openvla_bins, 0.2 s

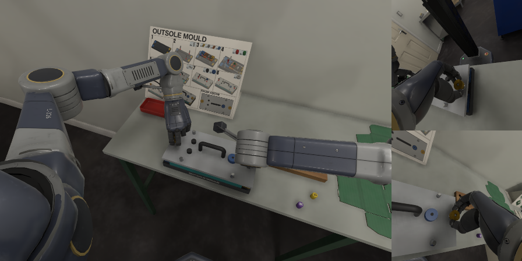R 179 96 604, 0 63 77, 68 -57 46, 22, tips 15 28 124, 23 65 125, 5 63 125, -10 42 56, -22 42 51. L -72 24 662, 0 64 77, -20 -75 63, 21, tips 14 -28 124, 24 -65 125, 6 -63 125, -10 -43 56, -22 -42 51. Base. Camera 604, 0 -64 -77

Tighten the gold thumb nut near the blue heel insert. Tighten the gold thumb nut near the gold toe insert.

128 128 128 128 128 128 66 128 123 129 128 132 129 128 132 129 128 128 128 128 128 128 128 128 128 128 128 128 64 128 133 128 128 125 128 128 125 128 128 128 128 128 128 128 128 128 128
